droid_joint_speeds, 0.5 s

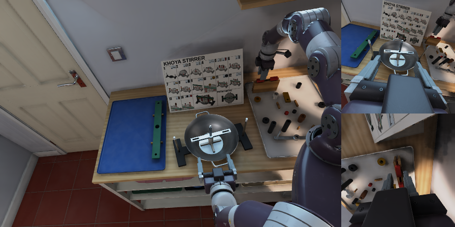R joints 73 69 5 64 0 42 -90, 215 -686 134, 0 0 -100, 29 -96 0, 30. L joints -26 11 85 69 -51 -57 11, 381 -131 228, 29 -87 -40, -95 -32 0, 94. Torso joints 907. Base. Camera 338 150 937, 30 -52 -80, -95 -27 -18

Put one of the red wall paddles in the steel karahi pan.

[0.00, 0.02, 0.00, -0.02, 0.00, -0.01, 0.00, 0.68, 0.00, 0.00, 0.00, 0.00, 0.00, 0.00, 0.00, 0.00, 0.000, 0.000, 0.000, 0.000]
